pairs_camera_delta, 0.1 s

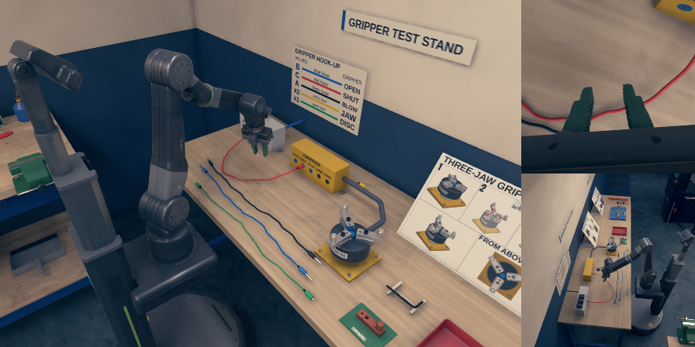R -1 -86 1472, 12 68 72, 88 26 -40, 34. Base. Camera 1764, -2 -81 -59

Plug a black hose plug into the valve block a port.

position x=-34 y=-3 z=+8 rotation rx=-0.2 ry=-6.8 rz=-4.3 | base forward=+0 left=+0 turn_left=+0.0
